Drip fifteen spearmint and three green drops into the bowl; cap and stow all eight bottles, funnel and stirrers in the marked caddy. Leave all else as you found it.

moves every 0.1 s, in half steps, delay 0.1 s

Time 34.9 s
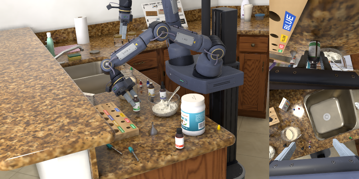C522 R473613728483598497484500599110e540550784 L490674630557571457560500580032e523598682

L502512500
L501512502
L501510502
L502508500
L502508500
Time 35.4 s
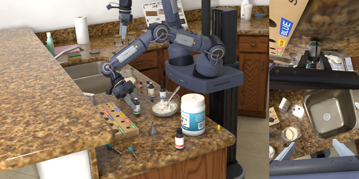C522 R473613728483598497484500599110e540550784 L490677630557570457560500580032e522599681

L502506500
L502498500
L501498502
hold
hold
hold
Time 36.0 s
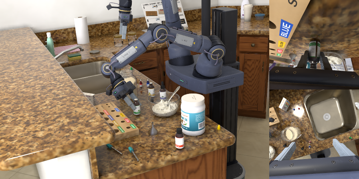C522 R473613728483598497484500599110e540550784 L490678630557570457560500580032e522600681

hold
L502498500500500500520
hold
hold
hold
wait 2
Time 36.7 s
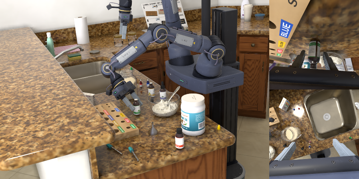C522 R473613728483598497484500599110e540550784 L490678630557570457560500580052e522600681

R498504549500498498500
R496508598501496496500
R493512626500494494500
R495512627502494492500
R495512625502494492500
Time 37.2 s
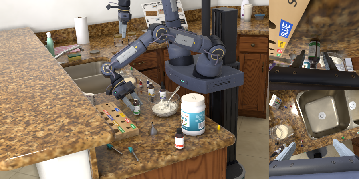C522 R472615747486599497481501598110e541549797 L490678630557570457560500580052e522600681

R496512621501494494500 L502500500
R495516625501494494500
R495518627503494495500
R497518627504494493500
R501516626504494493500
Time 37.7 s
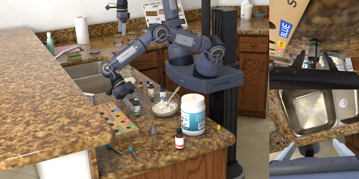C522 R470619780492600497476501597110e542551819 L490678630557570457560500580052e522600681

R502514624501494494500
R499512619501494494500
R498514621503494495500
R497516617503494495500e505506514
R497514602503496495500
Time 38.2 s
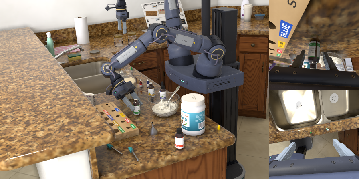C522 R470623812498600498470501595110e547554832 L490678630557570457560500580052e522600681

R496510580503496497500
R498506547
R502502517
hold
hold
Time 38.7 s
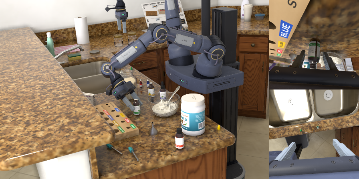C522 R469626827500600499468501595110e546554831 L490678630557570457560500580052e522600681

hold
hold
R503498497
R503498495
R503498495
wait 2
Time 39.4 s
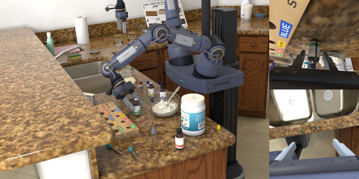C522 R469626826500600500468500595110e546554831 L490678630557570457560500580052e522600681

L488466515
L473432526
L468414527
L479414517
L492408508
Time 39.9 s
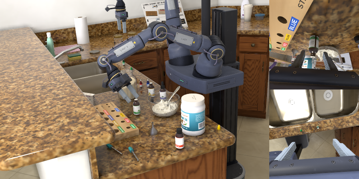C522 R469626826500600500468500595110e546554831 L485667635557570457560500580052e522598684

L500404500
L502402499
L500412500
L502444500
L504480499
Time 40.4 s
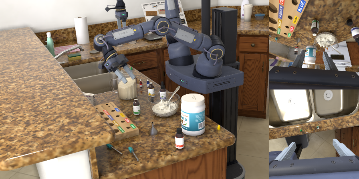C522 R469626826500600500468500595110e546554831 L483642636556571457560501580052e524592685

hold
L502500499
hold
hold
hold
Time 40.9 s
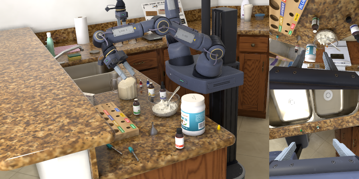C522 R469626826500600500468500595110e546554831 L483640636557570457560500580052e524592685

hold
L504500499
L505500497
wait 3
B500497500
B500487500
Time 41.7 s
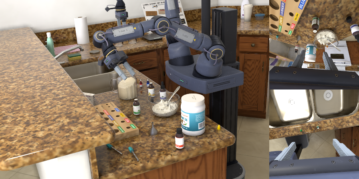C522 R469626826500600500468500595110e546554831 L483640635557570457560500580052e525592685

B500473500
B500460500
B500450500
B500443501
B500439501
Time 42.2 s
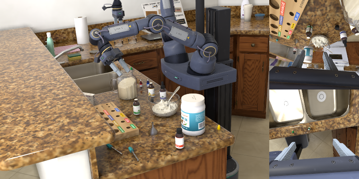C522 R461626843500600500468500595110e540554845 L476640653557570457560500580052e518592700

B499437501
B499440500
B500446500
B500457500
B500468500
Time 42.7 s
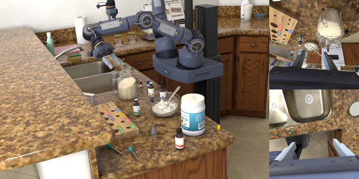C522 R449626871500600499468501595110e528554874 L464640681557570457560501580052e506592728

B500483500
hold
hold
hold
hold
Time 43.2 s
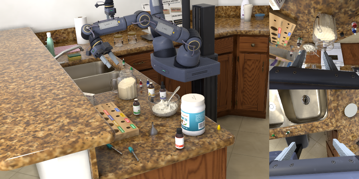C522 R447625876500600500467500595110e524554882 L462640685557571458559500580052e503592736

hold
hold
hold
R477508519500504500500 L506516549509498513488
R448516541500510500500 L508534599517494523500
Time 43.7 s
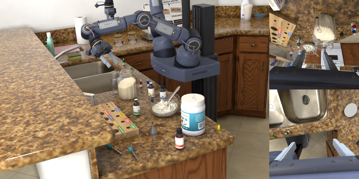C522 R446626877500600499468501595110e524554882 L462641687556571458559500581052e503592736

R433518551502512500500 L508538622517472529500
R433522553502512500500 L509536626515444529500
R456516534 L509532628514428528500
L510530631510426527500
R502496500 L511532629506424526500
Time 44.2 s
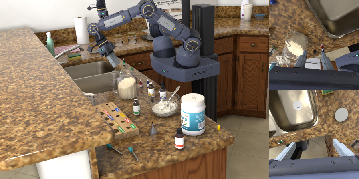C522 R431631888501600500476500597110e502554856 L463651719546588488523501597040e511579740

R504496499 L509534626503422521500
L506534625500420515500
L502530622500420508500
L503530627501418502500
L503530629505420497500e503492546
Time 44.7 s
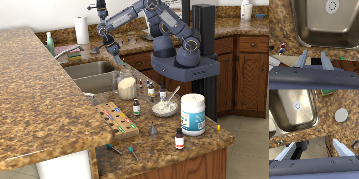C522 R431631888500600500476500597110e501554857 L465659752531594515455500589040e517570747

L506528630511422490500
L509528626516422487500
L510528624524424487500
L507526626530424487500
L506522617535428490500
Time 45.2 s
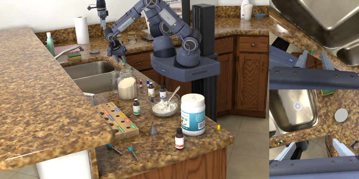C522 R431631888500600500476500597110e501554857 L467667786519587546408500539040e518569756

L507522613539432493500
L506522609544448497500
L505522604544470499500
L501524593537486501500e453550480
L499524576524494502500
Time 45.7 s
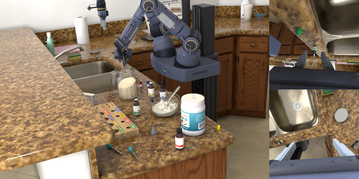C522 R432631888500600500476500597110e501554857 L468673815497564577400501496040e514572751

L500516548514498503500
hold
hold
hold
hold
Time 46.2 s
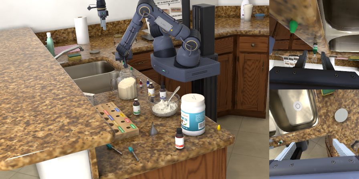C522 R432631888500600500476500597110e502554857 L468676823495557582400500494040e509578751

hold
hold
R504498501 L500498500
hold
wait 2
L500510515500500500486
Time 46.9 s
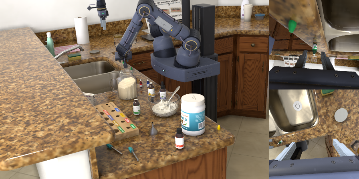C522 R432631888500600500476500597110e501554857 L467676823495557582400500494040e509579751

L498520531
L498524539
L497522534
L500522533
L500520531
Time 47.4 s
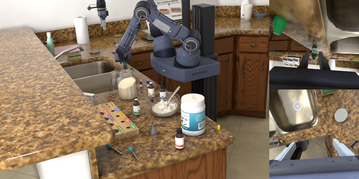C522 R432631888500600500476500597110e501554857 L466682831496557582400500494026e505583755

L501512521
hold
hold
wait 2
L502500499500500500497
hold
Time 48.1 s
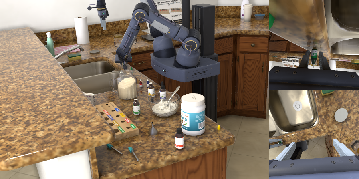C522 R432631888500600500476500597110e501554857 L466684835495557582400500494026e503586757

hold
L502498499500500500497
hold
L502498499500500500497
hold
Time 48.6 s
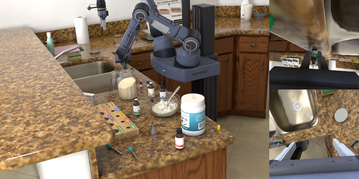C522 R432631888500600500476500597110e501554857 L466684834496557582400500494017e503586757

L502498499500500502497
hold
hold
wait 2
R497496543 L509454482496494493497
R493494579 L514410460488488483500
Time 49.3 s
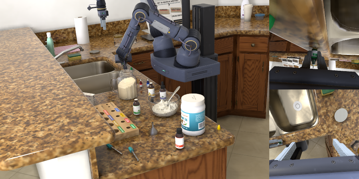C522 R432631888500600500476500597110e501554857 L466684834495558582400500494016e503586757

R496496565 L521390439481482477500
R501498521 L527402426478482472500
L528410412476494473500
L527418402474510473500
R502498500 L527434391471520476500e540472504
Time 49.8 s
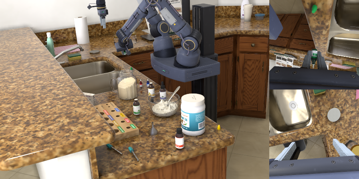C522 R430630899500600500476500597110e496557859 L471660819499570571403517482016e524564759

L529454384470522478500e523484498
L534474373471520482500e515490489
L536490367472518487500
L538496365474518489500
L538494367476518490500
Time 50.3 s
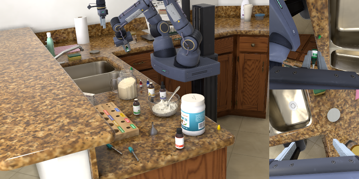C522 R430630899500600500476500597110e496557859 L478650788522584550405530491016e532559756

L538494367475518492500
L537494369477518494500
L538494367479518495500
L536496365481516493500
L534496364484516492500
